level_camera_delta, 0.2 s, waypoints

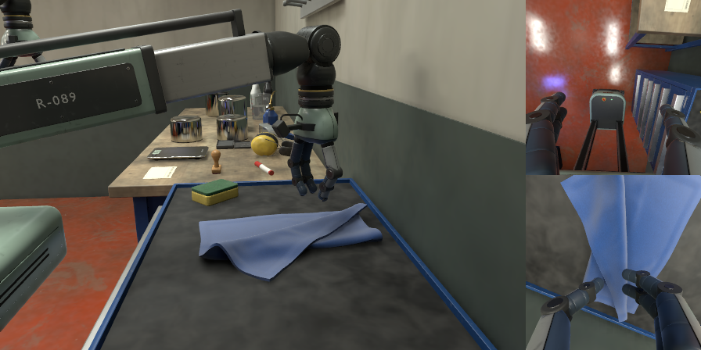R 89 240 717, 1 100 0, -55 0 84, 24, tips 0 -22 146, 12 20 147, -12 20 146. L -564 93 1036, 0 100 0, 100 0 4, 126, tips 0 75 145, 12 -74 147, -12 -74 147. Camera 335, 0 29 96, 100 2 0

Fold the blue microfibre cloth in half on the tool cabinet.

R462508447499483501501t500500500i500500500m500500500 L500500500500500500500
